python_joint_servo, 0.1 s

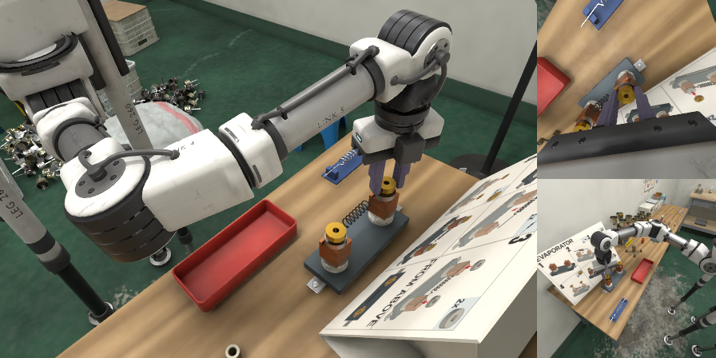R joints 23 97 -80 90 97 -100 -73, 741 212 104, -1 0 -100, 62 79 0, 28. Torso joints 530. Camera 870 -199 527, -48 53 -70, 80 60 -10
arm.servo_j([0.396, 1.692, -1.394, 1.577, 1.701, -1.747, -1.271])
arm.gripper.move(0.028)
torso.move(0.530)

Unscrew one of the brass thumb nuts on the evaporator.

arm.servo_j([0.397, 1.675, -1.377, 1.579, 1.685, -1.755, -1.768])
arm.gripper.move(0.018)
